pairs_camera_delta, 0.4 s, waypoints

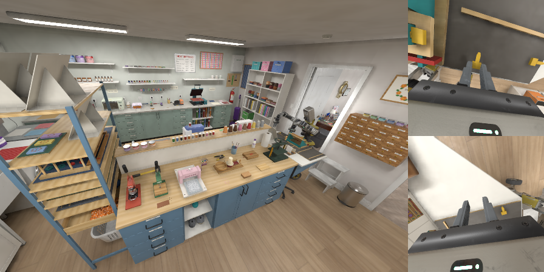R 1386 -195 2672, -9 85 53, 94 -10 33, 30. L 1596 -31 2538, -20 88 43, -42 -47 78, 19. Base. Camera 1199, 5 -87 -49

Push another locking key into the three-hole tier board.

R: position x=+1 y=+0 z=+0 rotation rx=-0.3 ry=+0.0 rz=+0.1 | L: position x=-18 y=-26 z=-38 rotation rx=+0.9 ry=-22.4 rz=-12.7 grip=-19 | base forward=+0 left=+0 turn_left=+0.0
